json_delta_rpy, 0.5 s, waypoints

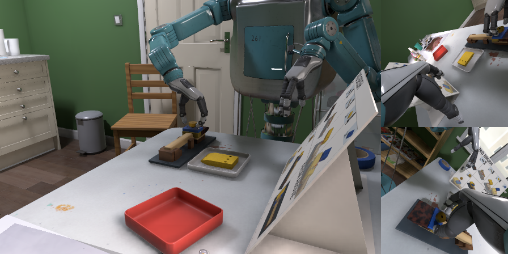R 494 -52 821, 0 -1 -100, -12 99 -1, 45, tips 15 17 124, 21 77 125, 4 77 125. L 388 232 892, 0 0 -100, -100 0 0, 96, tips 15 12 123, 21 -106 124, 4 -106 125. Base. Camera 1188 586 1098, -70 -65 -30, -68 73 -2

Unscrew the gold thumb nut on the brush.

{"right": {"position": {"x": -2.8, "y": 1.0, "z": -0.2}, "rotation": {"roll": 0.2, "pitch": 0.0, "yaw": -39.8}, "thumb": {"thumb_x": 0.0, "thumb_y": 0.3, "thumb_z": 0.0}, "index": {"index_x": 0.0, "index_y": 0.4, "index_z": -0.1}, "middle": {"middle_x": 0.0, "middle_y": 0.1, "middle_z": 0.0}}, "left": {"position": {"x": -0.1, "y": 0.1, "z": -0.2}, "rotation": {"roll": 0.1, "pitch": 0.0, "yaw": 0.0}}}
